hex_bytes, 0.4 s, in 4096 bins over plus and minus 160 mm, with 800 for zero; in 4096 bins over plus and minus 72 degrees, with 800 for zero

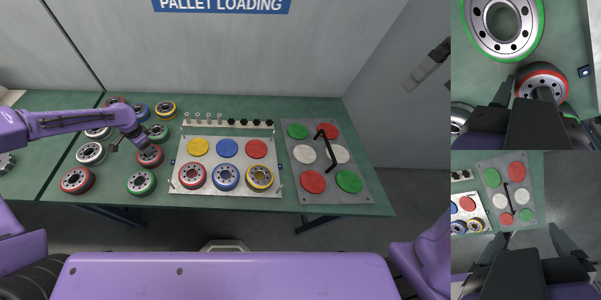R 490 264 355, 0 100 0, 100 0 0, 94. L -334 620 396, 0 100 0, 76 0 -65, 52. Base. Head 0 57. Camera 647, 0 84 54, 100 0 0

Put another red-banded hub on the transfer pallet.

8008008008008008000008048017F6800800800B4A800800800800800
